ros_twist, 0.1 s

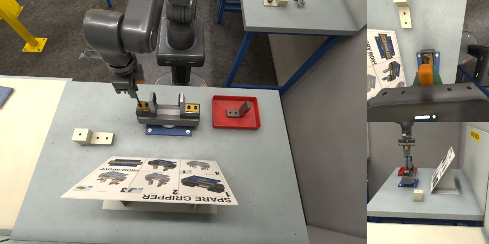R 519 -146 231, 0 0 -100, -100 -2 0, 17. Camera 830 9 719, -39 1 -92, -1 100 2

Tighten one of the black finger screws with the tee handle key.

twist: {linear: {x: 0.008, y: 0.008, z: -0.001}, angular: {x: 0.00, y: 0.00, z: 2.24}}
gripper: {position: 0.000}
